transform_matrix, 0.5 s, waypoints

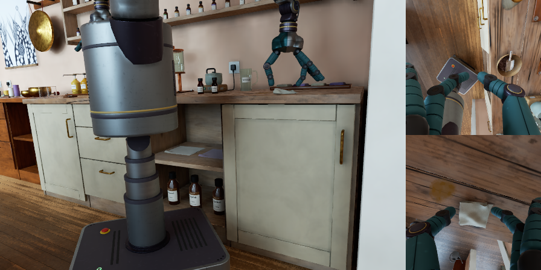R 748 85 960, -5 2 -100, 88 -47 -5, 103, tips 0 -67 232, 37 159 211, 0 65 235, -37 164 206. L -120 602 1176, 0 1 -100, 79 61 0, 22, tips 0 27 232, 37 -160 210, 0 -24 234, -37 -164 207. Camera -14 -1203 992, 24 95 -20, 97 -25 -5
right matrix: 0.472 0.880 -0.050 0.748 0.881 -0.472 0.020 0.085 -0.006 -0.053 -0.999 0.960; gripper: 0.103; thumb: 0.000 -0.067 0.232; index: 0.037 0.159 0.211; middle: 0.000 0.065 0.235; ring: -0.037 0.164 0.206
left matrix: -0.609 0.793 -0.004 -0.120 0.793 0.609 0.008 0.602 0.009 0.002 -1.000 1.176; gripper: 0.022; thumb: 0.000 0.027 0.232; index: 0.037 -0.160 0.210; middle: 0.000 -0.024 0.234; ring: -0.037 -0.164 0.207

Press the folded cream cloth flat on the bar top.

right matrix: 0.473 0.880 -0.047 0.748 0.881 -0.472 0.022 0.085 -0.003 -0.051 -0.999 0.938; gripper: 0.104; index: 0.037 0.165 0.205; ring: -0.037 0.164 0.207
left matrix: -0.610 0.793 -0.004 -0.119 0.793 0.610 0.008 0.602 0.009 0.001 -1.000 1.176; thumb: 0.000 0.026 0.232; index: 0.037 -0.165 0.205; middle: 0.000 -0.023 0.234; ring: -0.037 -0.163 0.207
